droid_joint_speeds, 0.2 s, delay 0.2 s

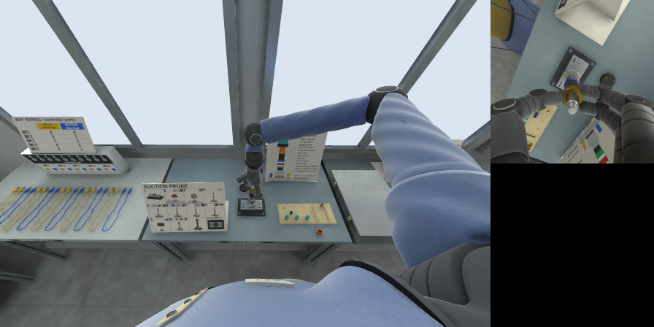R joints 84 36 -106 118 -74 -14 154, 599 -126 199, 0 1 -100, 95 30 0, 26, tips 0 -27 158, 15 21 160, -15 22 160. Torso joints 933. Base. Head -9 48. Camera 136 -18 947, 66 -10 -75, -16 -99 0

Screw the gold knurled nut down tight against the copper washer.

[0.00, 0.00, 0.00, 0.01, 0.00, 0.00, 0.02, 0.92, 0.000, 0.000, 0.000, 0.000, 0.006, 0.003, 0.000, 0.007, -0.002, 0.000, 0.000, 0.000, 0.00, 0.00, 0.00]
